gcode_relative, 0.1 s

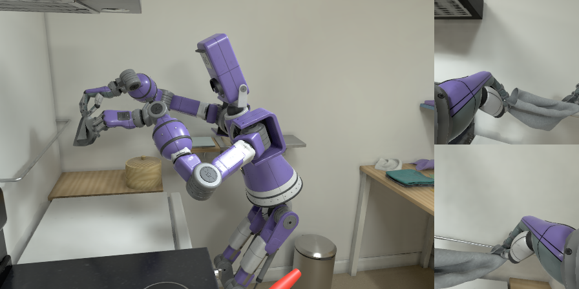R 673 -84 418, 43 24 -87, 88 -31 35, 0, tips 15 39 124, 20 51 126, 9 51 127, -12 46 119. L 611 112 403, 60 -53 -61, -80 -41 -44, 0, tips 15 -47 121, 21 -57 125, 5 -56 124, -12 -52 122. Base. Camera 534 1388 724, -25 -92 -29, -97 26 2

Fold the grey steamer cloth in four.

T1 G91 G1 X-2.4 Y3.7 Z-4.5 A0.5 B-0.4 C0.6 S0.0
T2 G91 G1 X0.2 Y4.2 Z5.4 A1.8 B0.8 C-0.9 S0.0
